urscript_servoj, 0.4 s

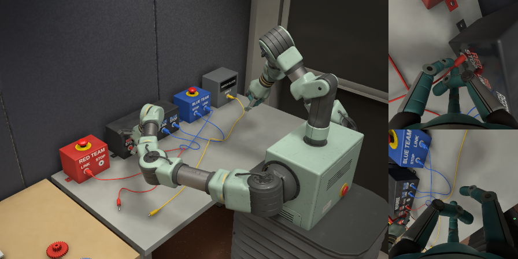R joints 143 -14 139 122 79 49 -111, 503 -336 170, 50 0 -87, -87 0 -50, 33, tips 0 28 102, 20 11 146, -19 12 147. L joints 81 17 -75 65 82 -92 -106, 728 116 52, 49 0 -87, 87 -1 49, 16, tips 0 -28 100, 10 -1 148, -10 -2 149. Torso joints 276. Base. Camera -412 988 1027, 58 -62 -53, -73 -68 1
servoj([2.4922, -0.2497, 2.4273, 2.1257, 1.3748, 0.8624, -1.9443]) # right
rq_move(196) # right
set_thumb([0.000, 0.028, 0.102]) # right
set_index([0.020, 0.011, 0.146]) # right
set_middle([-0.019, 0.012, 0.147]) # right
servoj([1.4136, 0.2915, -1.3089, 1.1290, 1.4385, -1.6003, -1.8475]) # left
rq_move(227) # left
set_thumb([0.000, -0.028, 0.100]) # left
set_index([0.010, -0.001, 0.148]) # left
set_middle([-0.010, -0.002, 0.149]) # left
set_torso([0.276])
set_base([0.000, 0.000, 0.0000])

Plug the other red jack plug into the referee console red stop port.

set_index([0.019, 0.011, 0.145]) # right
set_middle([-0.019, 0.012, 0.146]) # right
servoj([1.4169, 0.2907, -1.3066, 1.1227, 1.4303, -1.5944, -1.8527]) # left
rq_move(207) # left
set_thumb([0.000, -0.028, 0.101]) # left
set_index([0.017, -0.007, 0.148]) # left
set_middle([-0.018, -0.008, 0.149]) # left
set_base([0.000, 0.000, -0.0001])
